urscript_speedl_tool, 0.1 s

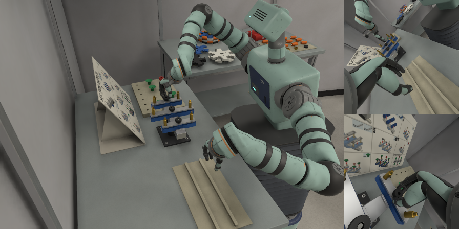R -45 621 997, 0 100 0, -61 0 79, 21, tips 11 21 105, 18 56 107, 3 54 105. L 110 611 585, -1 100 0, 31 0 -95, 36, tips 13 -15 104, 18 -64 105, 3 -63 105. Base. Camera 750, -2 58 81, 100 3 0

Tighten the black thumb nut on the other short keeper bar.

speedl(in_tool([0.000, 0.000, 0.000, 0.00, 0.00, 0.00]), a=5) # right
rq_move(175) # right
set_thumb([-0.001, -0.011, 0.001]) # right
set_index([0.000, 0.000, 0.000]) # right
set_middle([-0.002, 0.021, 0.002]) # right
speedl(in_tool([-0.003, 0.000, 0.002, 0.00, 0.00, 0.00]), a=5) # left
rq_move(141) # left
set_thumb([0.000, 0.000, 0.000]) # left
set_index([0.000, 0.000, 0.000]) # left
set_middle([0.000, 0.000, 0.000]) # left
set_base([0.000, 0.000, 0.00])
